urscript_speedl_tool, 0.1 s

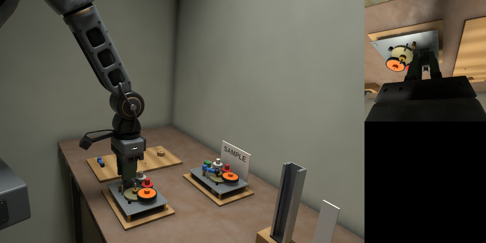R -127 350 644, 0 100 0, -55 0 84, 19. Base. Camera 422, 2 30 95, 100 -6 0

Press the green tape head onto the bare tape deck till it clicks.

speedl(in_tool([0.000, 0.000, 0.000, 0.00, 0.00, 0.00]), a=5)
rq_move(254)
set_base([0.000, 0.000, 0.00])
